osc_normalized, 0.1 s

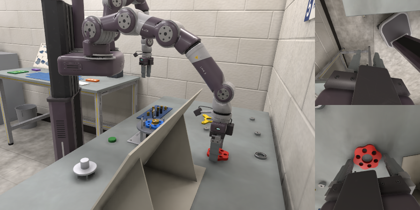R 508 -461 15, 0 0 -100, -52 -86 0, 94. L 288 324 145, -1 0 -100, -70 -72 1, 40. Base. Camera 202 -1127 409, 11 94 -31, 99 -10 4

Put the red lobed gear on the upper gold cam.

[-0.002, -0.002, -0.002, 0.001, 0.003, 0.000, -0.15, 0.000, 0.000, 0.000, 0.000, 0.000, 0.000, 0.16, 0.000, 0.000, 0.000]
